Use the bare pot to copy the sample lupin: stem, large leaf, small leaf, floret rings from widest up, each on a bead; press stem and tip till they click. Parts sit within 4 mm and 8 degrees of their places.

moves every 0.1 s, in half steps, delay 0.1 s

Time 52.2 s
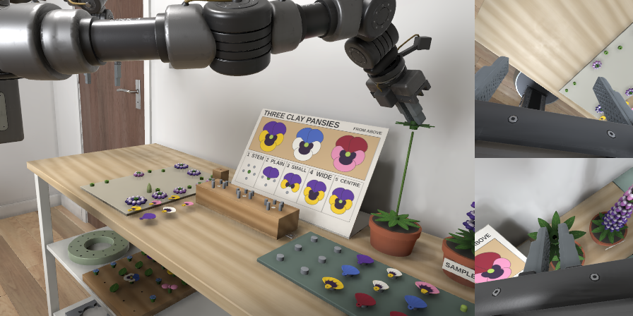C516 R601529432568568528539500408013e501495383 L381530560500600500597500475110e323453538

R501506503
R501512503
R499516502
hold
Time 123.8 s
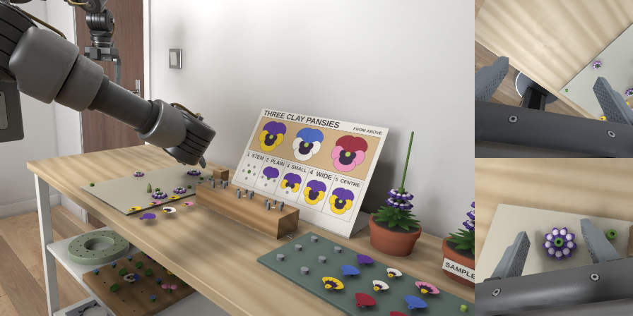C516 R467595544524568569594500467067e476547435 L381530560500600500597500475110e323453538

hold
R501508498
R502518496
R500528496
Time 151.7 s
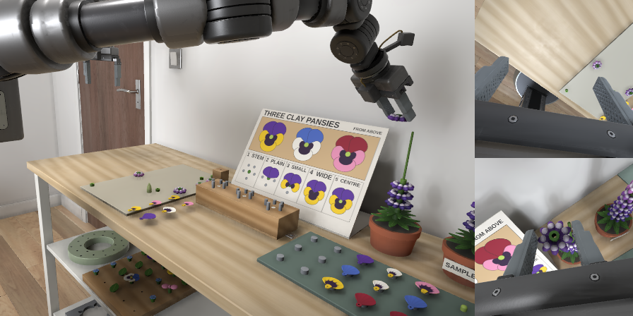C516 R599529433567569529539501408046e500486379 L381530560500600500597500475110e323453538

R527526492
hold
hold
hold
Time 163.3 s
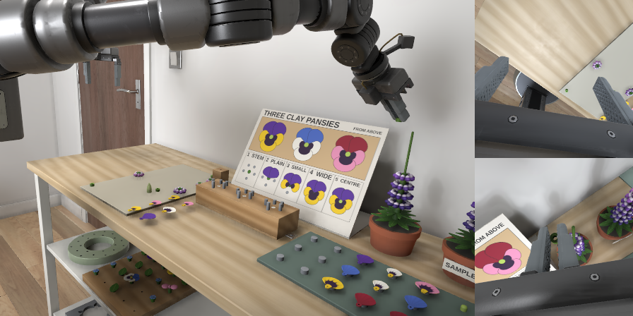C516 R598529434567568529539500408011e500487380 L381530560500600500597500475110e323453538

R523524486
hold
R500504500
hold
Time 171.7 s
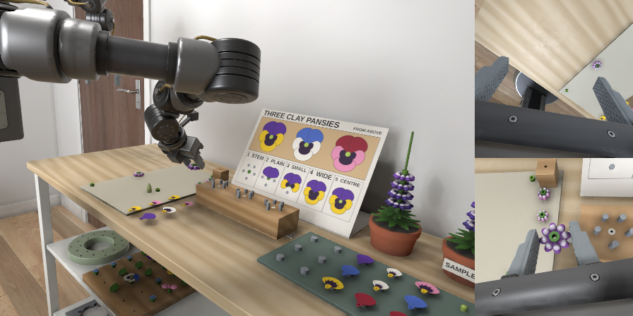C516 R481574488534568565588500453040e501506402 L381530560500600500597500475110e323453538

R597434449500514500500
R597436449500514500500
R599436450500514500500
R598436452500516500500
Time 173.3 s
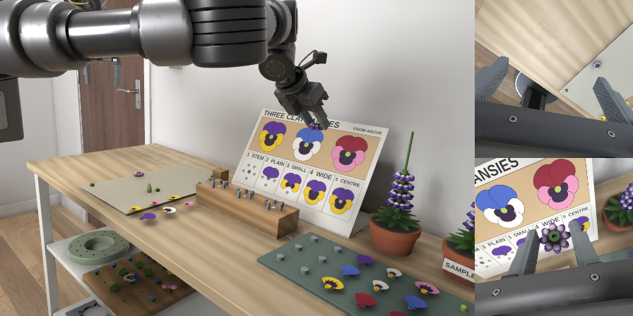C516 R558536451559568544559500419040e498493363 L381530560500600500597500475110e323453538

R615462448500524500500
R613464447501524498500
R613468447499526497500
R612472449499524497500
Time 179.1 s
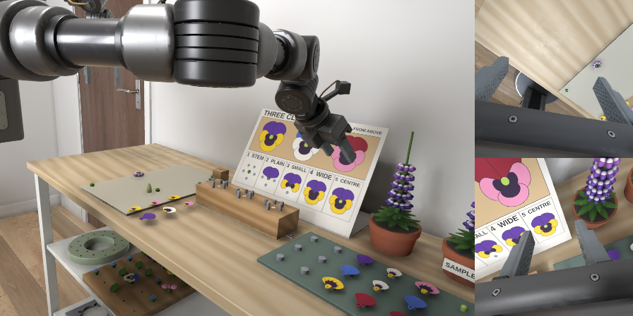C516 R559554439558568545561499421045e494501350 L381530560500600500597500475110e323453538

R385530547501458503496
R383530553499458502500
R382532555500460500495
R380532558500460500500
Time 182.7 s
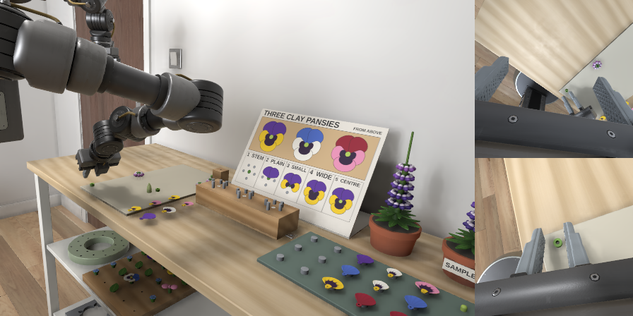C516 R392595500452568555576500565026e482530438 L381530560500600500597500475110e323453538

R501532498
R501526498
R499518497
R499512497
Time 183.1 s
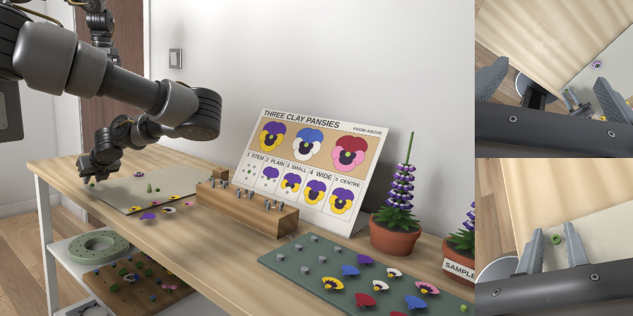C516 R392601500452568555576500565026e481535437 L381530560500600500597500475110e323453538

hold
R500502500
hold
R500500500500500500482
hold
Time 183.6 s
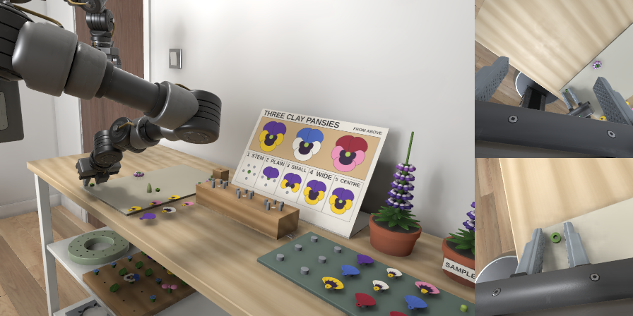C516 R392601500452568555576500565026e481535436 L381530560500600500597500475110e323453538

hold
hold
hold
hold
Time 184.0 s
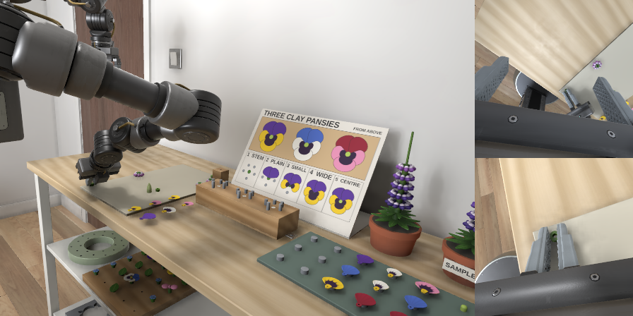C516 R392601500452568555576500565011e481535436 L381530560500600500597500475110e323453538

R503488499500500500497
R505468498
R522448494
R547438487
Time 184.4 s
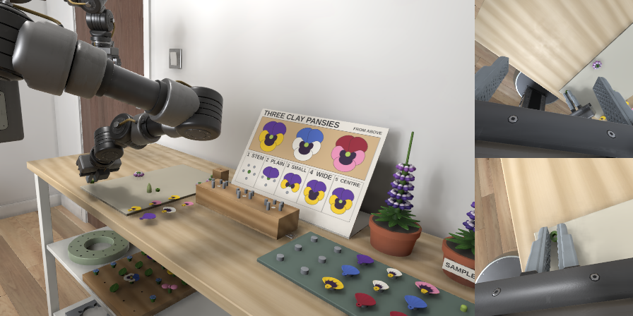C516 R393596499452568555576500565011e483531436 L381530560500600500597500475110e323453538

R577436482500506500500
R599440476500516500500e554434427
R609450472500524500500e554442412
R614456472500528500500e546450404
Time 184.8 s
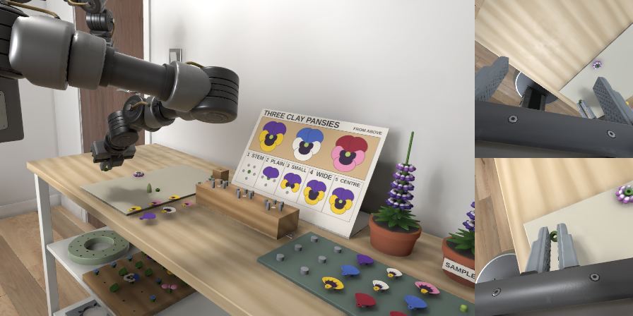C516 R410585495457568560581500558011e493519423 L381530560500600500597500475110e323453538

R616462472500530500500e542456398
R617460473500530500500
R620462472500530500500
R621462475500530500500
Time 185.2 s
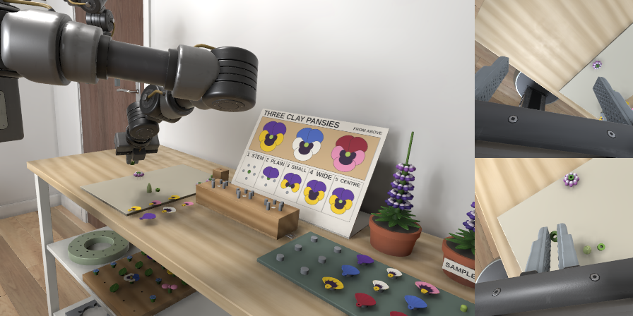C516 R436576489472568568592500539011e500511403 L381530560500600500597500475110e323453538

R620464472500532500500
R618466471500532500500
R618466471500532500500
R619466474498532499500e497470423
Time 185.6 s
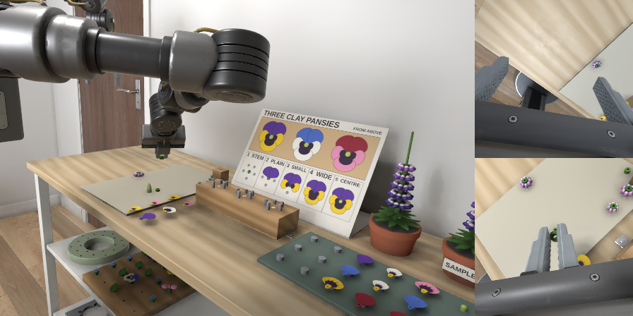C516 R456570484484568572598500521011e502506384 L381530560500600500597500475110e323453538

R622466473498534499500e495470429
R623466469500534500500e491476427
R622468466500534500500
R626470463500534500500
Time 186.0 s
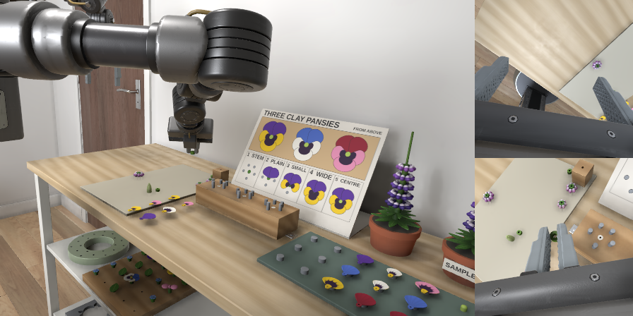C516 R482563477502568573600500496011e500501370 L381530560500600500597500475110e323453538

R620470466500532500500
R612472466501532498500
R604468468499530497500
R603462465498532499500
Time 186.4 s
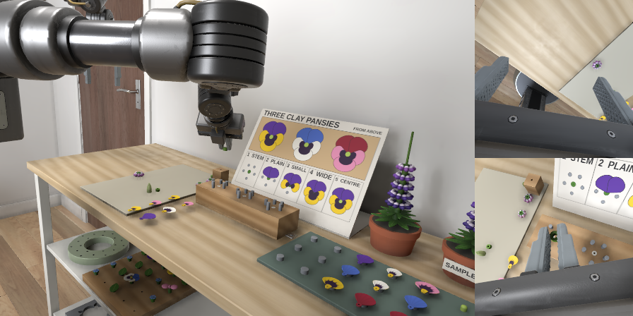C516 R501558471516568572598500478011e498500361 L381530560500600500597500475110e323453538

R607458462500534500500
R610456459500536500500
R615454457500536500500
R615454457500536500500e496482494
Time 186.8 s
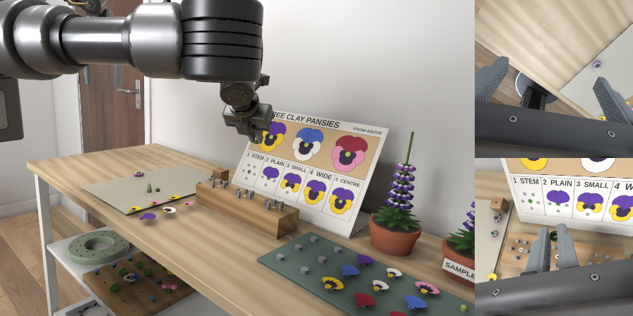C516 R523550464531568566590501457011e496499356 L381530560500600500597500475110e323453538

R614456454498538499500
R615456453499538497500
R611458451499538497500
R611458451501538498500
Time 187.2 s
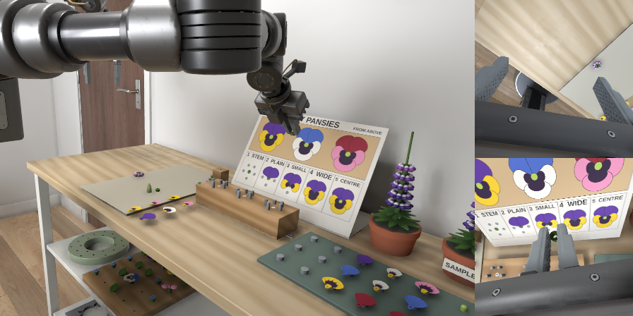C516 R545542455547568556577500436011e496496356 L381530560500600500597500475110e323453538

R611458453500538500500
R612460456498538499500
R613462458498540499500
R613466458499540497500
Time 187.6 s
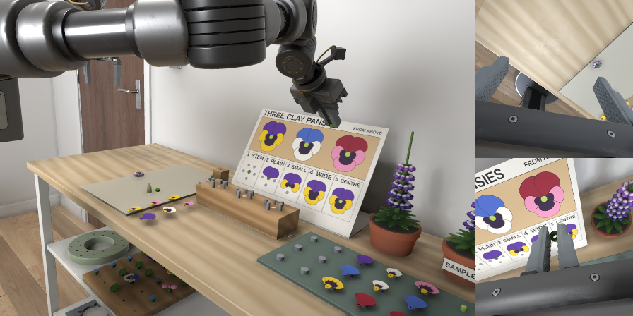C516 R566534446559569543559500419011e498493362 L381530560500600500597500475110e323453538

R614468454501538498500e512470555
R617470453499532497500
R614474454499522497500
R606488458498512499500
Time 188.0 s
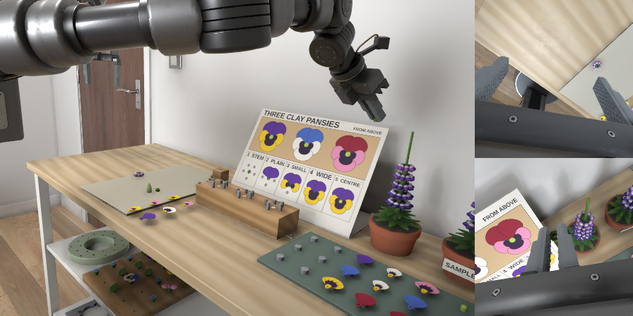C516 R588529437567568530541500409011e499488372 L381530560500600500597500475110e323453538

R588504465
R557520478
R528524490
R510514496
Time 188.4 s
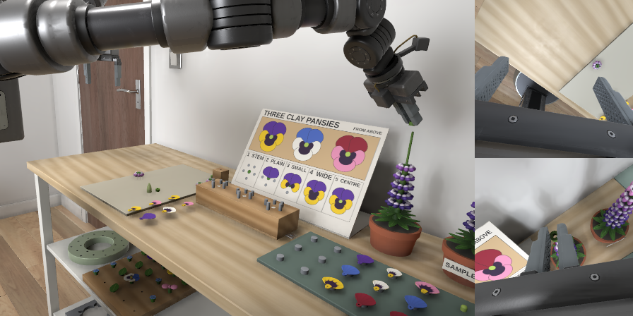C516 R601532431567569528539500408011e501488382 L381530560500600500597500475110e323453538

hold
hold
R499500502
hold
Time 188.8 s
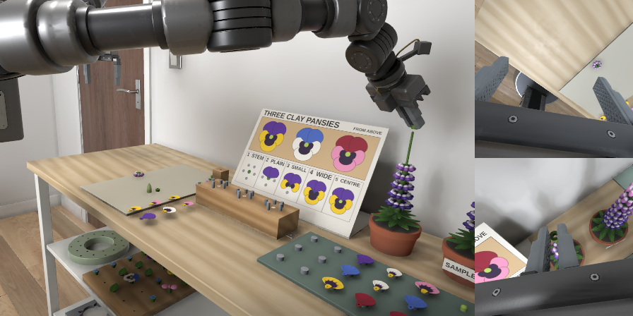C516 R601532431567568528539500408011e501489382 L381530560500600500597500475110e323453538

hold
R499500502
R499500502
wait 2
R500504500
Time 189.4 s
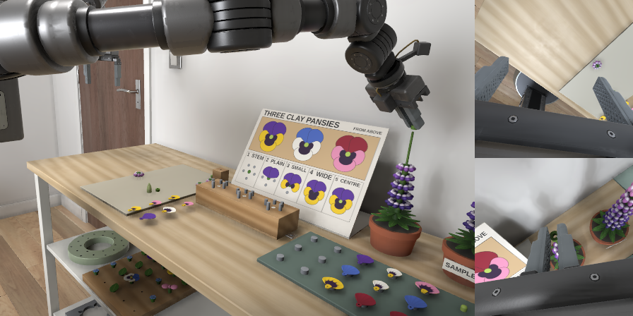C516 R601532432567568528539500408011e501489382 L381530560500600500597500475110e323453538

R500508500
R499514502
R499516502
R499512502
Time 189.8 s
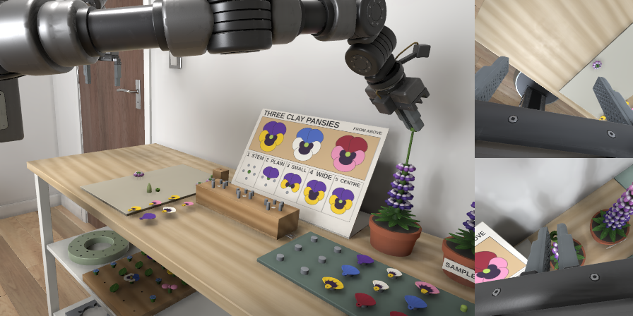C516 R601534432567568528539500408011e501490382 L381530560500600500597500475110e323453538

hold
hold
hold
R500526500
R498552499
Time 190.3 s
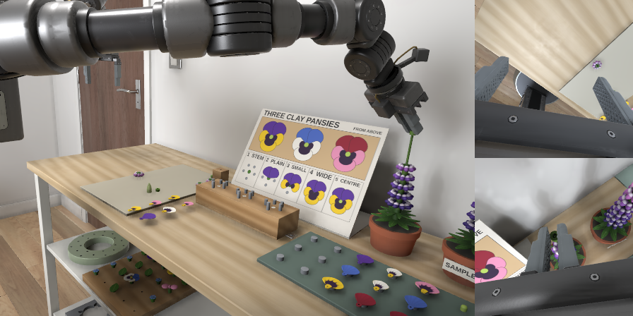C516 R601535432567568528539500408011e501491382 L381530560500600500597500475110e323453538

R499576497
R502578496
R501564498
R498538499501500498514
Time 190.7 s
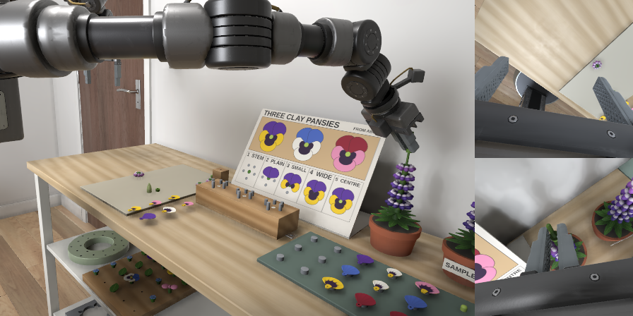C516 R601549432567569528539500408011e501498380 L381530560500600500597500475110e323453538

R498518499
hold
R500500500
hold
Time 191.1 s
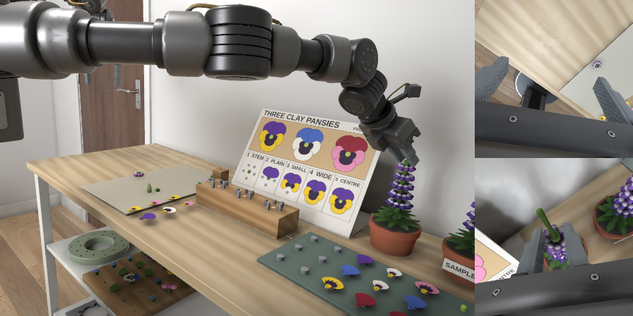C516 R601552432568568528539500408025e501499379 L381530560500600500597500475110e323453538

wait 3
R500498500
hold
R500496500
hold
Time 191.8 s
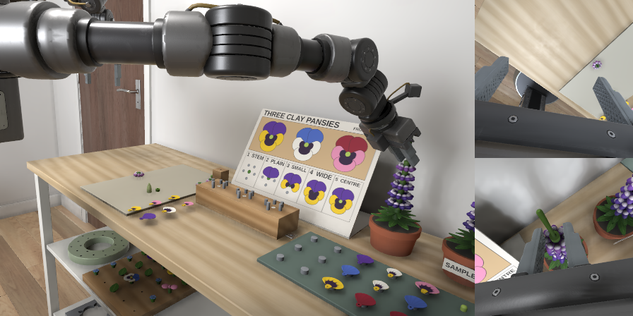C516 R601552432568568528539500408025e501499379 L381530560500600500597500475110e323453538

hold
hold
R482490492
R460480486
R433474485
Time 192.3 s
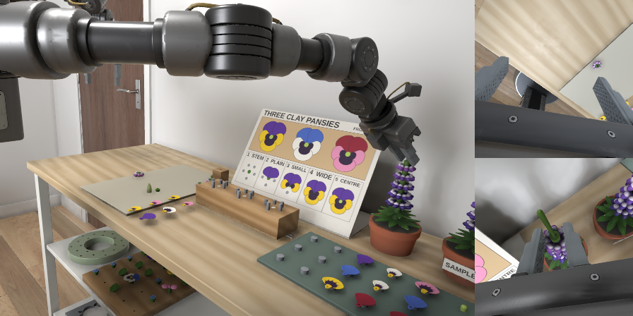C516 R599551431568568528539500408025e501498374 L381530560500600500597500475110e323453538

R413478496500498500500
R397490518499492502500
R389502538499486502500
R385512552499480502500
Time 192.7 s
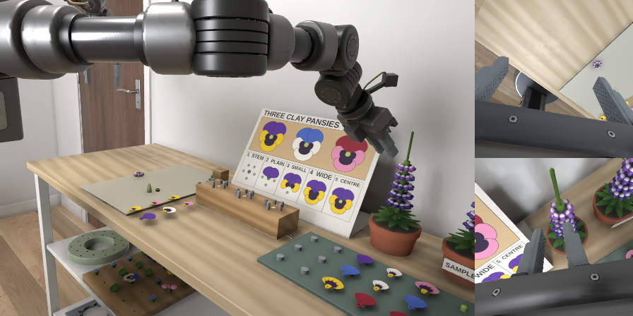C516 R580548433567568531542500409025e498498361 L381530560500600500597500475110e323453538

R386518556502476501505
R384520560502474501500e493500480
R384524560499474502506
R386526565499472502500
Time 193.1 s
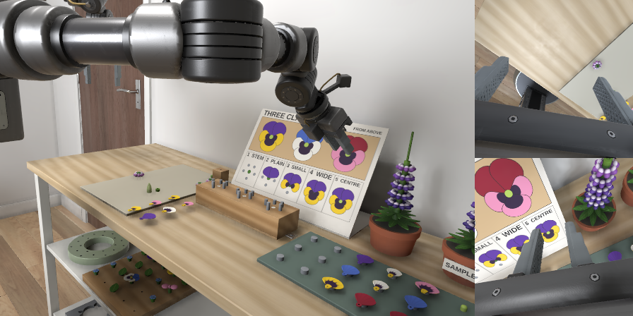C516 R561551442562568540554500416035e496499356 L381530560500600500597500475110e323453538

R392530568499472502504
R394532568499472502500
R394532568499474502504
R394530566500474500500
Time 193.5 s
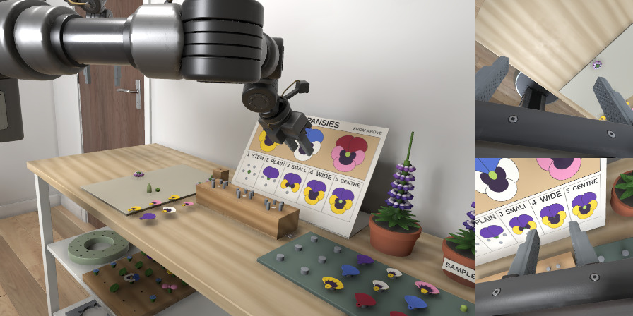C516 R537557457553568551570499428043e497500359 L381530560500600500597500475110e323453538

R395528565502474501505
R392530566502472501500e512500540
R394530566499472502503
R394530568500472500500
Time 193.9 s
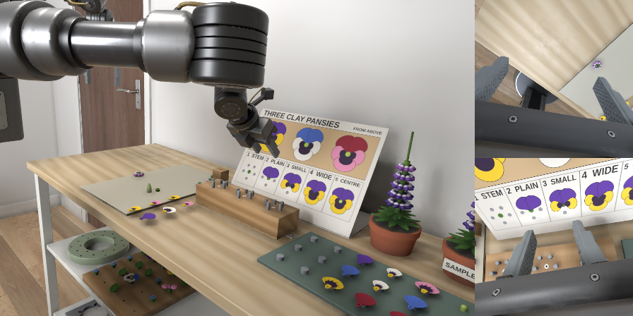C516 R517562469543568559581500442051e500500367 L381530560500600500597500475110e323453538

R391532569500474500500
R390528567500474500500
R391524565500474500500
R390522562499472502500e504508578
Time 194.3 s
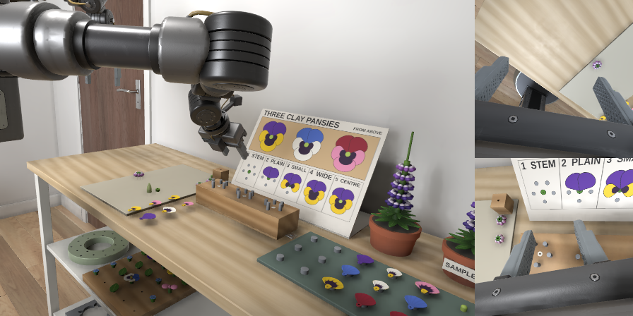C516 R499567481534568565589499455051e502503381 L381530560500600500597500475110e323453538

R390522562502472501500e499510580
R388524562500474500500e498514588
R388524560500474500500e491520589
R387522563500474500500e489520595
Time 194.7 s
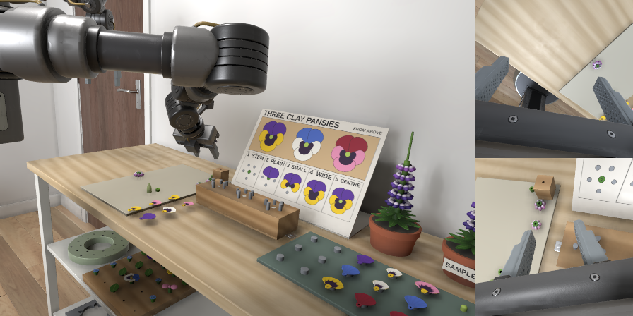C516 R475572494520568570596500473051e501505398 L381529560500600500597500475110e323452538

R388528560500474500500e482524594
R389524564501474503500e479524593
R389526564499474502500
R390526567500474500500
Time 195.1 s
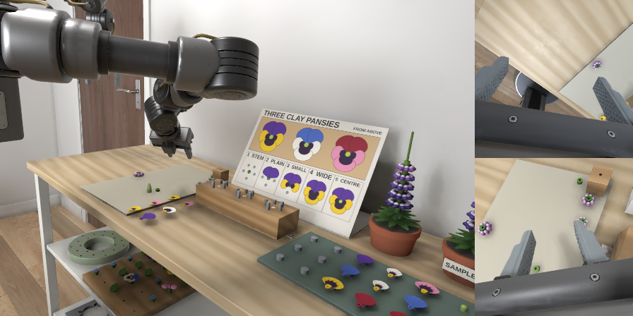C516 R453578506507568573599500490051e497510416 L381530560500600500597500475110e323453538

R390528567500474500500
R394532566500474500500
R399536566502476501500e451534581
R405542562502484501500e445538579
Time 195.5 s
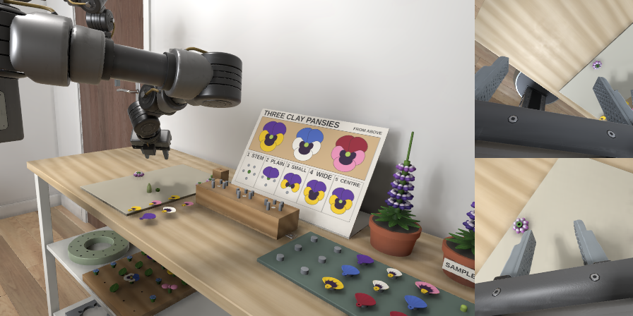C516 R435583518496569573600500505051e488517434 L381530560500600500597500475110e323453538

R417550559
R441550547
R468544536500500500500
R490526518
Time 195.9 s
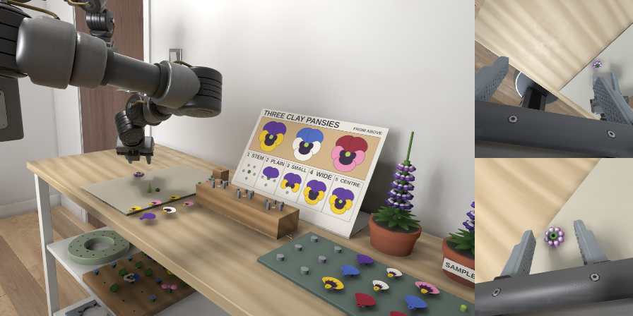C516 R421592529493568573599500510051e479525445 L380530560500600500597500475110e323453538

R498510506
hold
hold
R500500500
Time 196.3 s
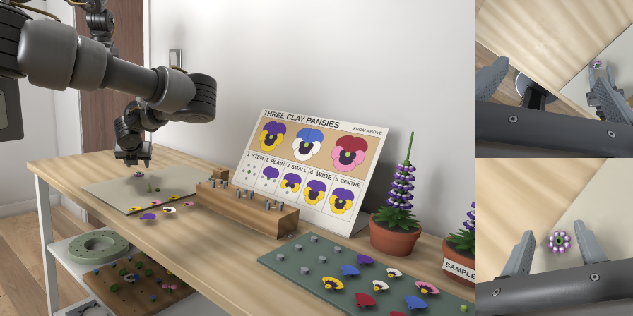C516 R420594530493568573599500510051e478526446 L381530560500600500597500475110e323453538

hold
hold
R503502499
hold
hold
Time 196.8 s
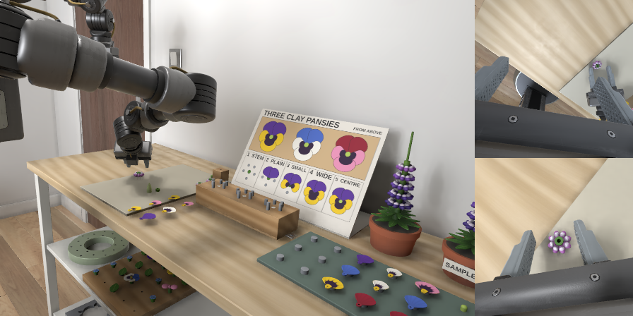C516 R420595530493568573599500510051e478526445 L381530560500600500597500475110e323453538

hold
R500512500
R502524501
R502532501
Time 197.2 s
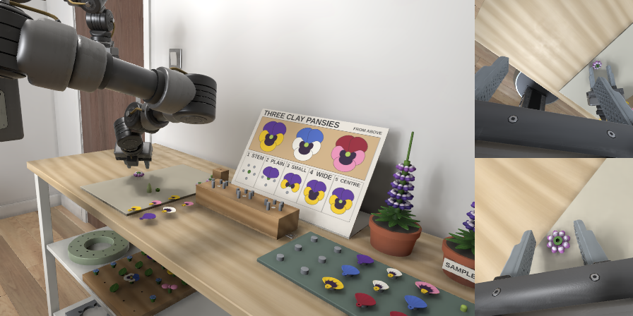C516 R420597530492568573599500510051e478528445 L381530560500600500597500475110e323453538

R503526503
R502520501
R502512501
hold
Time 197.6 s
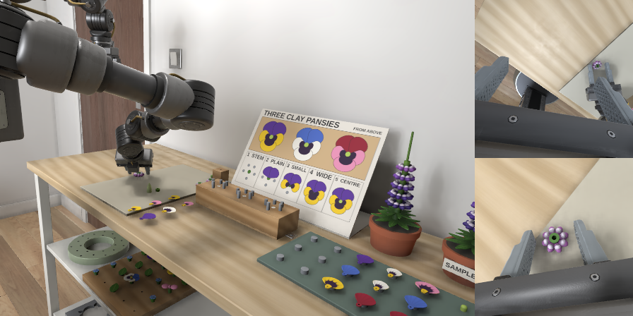C516 R421601531493568573599500510051e477531445 L381530560500600500597500475110e323453538

R500500500
hold
R498500499500500500478
hold
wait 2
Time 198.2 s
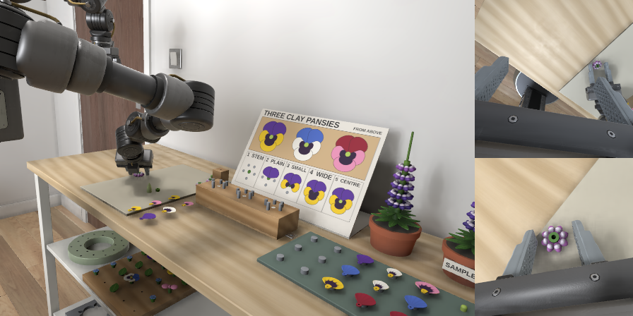C516 R421601531493568573599500510035e477531445 L381530560500600500597500475110e323453538

hold
hold
R503488499
R504466495
R518444488
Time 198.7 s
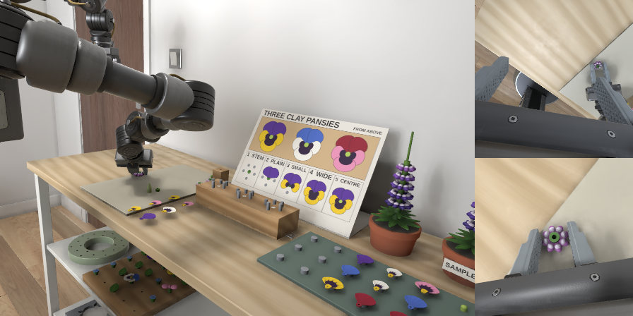C516 R421599530492568573599500510035e478529444 L381530560500600500597500475110e323453538

R540432476
R567430463500506500500e549438455
R587436452500512500500
R598444446500518500500
